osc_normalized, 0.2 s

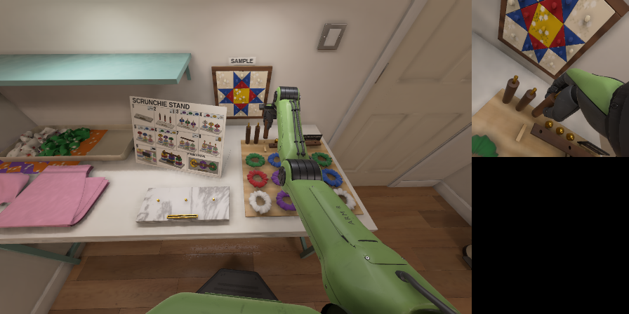R 757 -93 884, 0 0 -100, 99 13 0, 16, tips 15 32 124, 24 64 125, 5 61 124, -10 43 55. Base. Head 5 48. Camera 129 7 1342, 67 6 -74, 9 -100 0

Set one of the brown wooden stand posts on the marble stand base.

[0.000, 0.001, 0.111, 0.000, 0.000, 0.000, 0.98, 0.000, 0.000, 0.000, 0.000, 0.000, 0.000, 0.000, 0.000, 0.000, 0.000, 0.000, 0.000, 0.000, 0.000, 0.000, 0.000, 0.000]
